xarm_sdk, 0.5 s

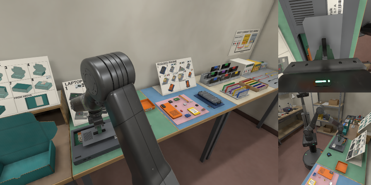R 292 488 74, 0 0 -100, -60 -80 0, 13. Base. Camera -89 43 659, 76 38 -52, 45 -89 0
arm.set_servo_cartesian([292.5, 487.7, 74.3, -179.9, 0.3, -37.1])
arm.set_gripper_position(101)
base.move(0.0, 0.0, 0.0)

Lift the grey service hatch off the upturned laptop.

arm.set_servo_cartesian([312.7, 382.9, 63.2, -179.8, -0.7, -37.1])
arm.set_gripper_position(0)
base.move(-0.1, -0.1, 0.0)
